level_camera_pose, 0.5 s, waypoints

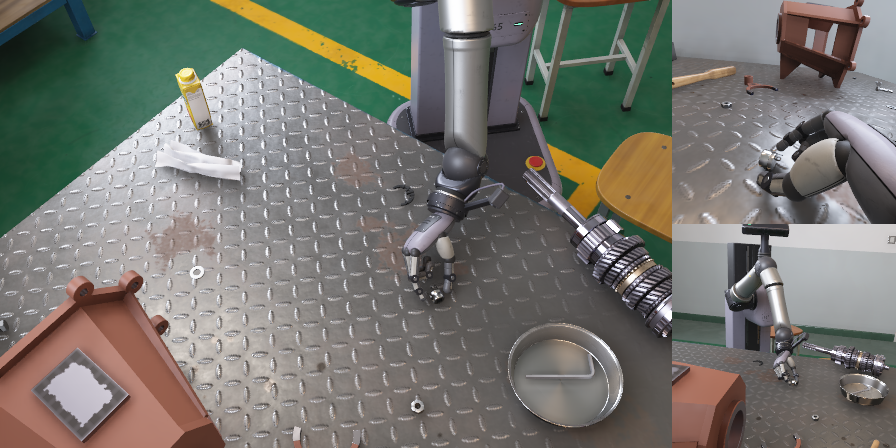R 81 914 539, 15 68 -72, -91 -18 -36, 17, tips 13 19 104, 13 61 105, 5 36 63, -8 34 56. Camera 930, -6 80 59, 100 8 0
R520729385515568428409482464017t500500500i500500500m500500500r500500500

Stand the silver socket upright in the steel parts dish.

R520728385507567426411471465019t500499500i500501500
